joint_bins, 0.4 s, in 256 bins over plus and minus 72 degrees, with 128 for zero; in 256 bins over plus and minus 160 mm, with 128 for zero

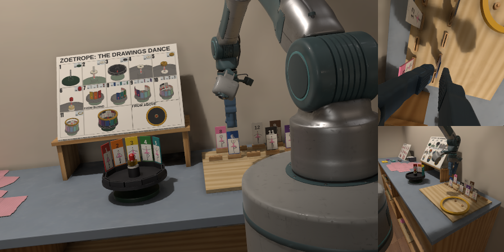R joints -12 51 77 0 51 -79, 679 135 874, 0 0 -100, -100 -1 0, 15. Torso joints 179. Base. Camera -696 223 1213, 97 4 -23, 1 -99 -11

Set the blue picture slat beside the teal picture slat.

128 135 127 128 122 128 42 128 128 128 128
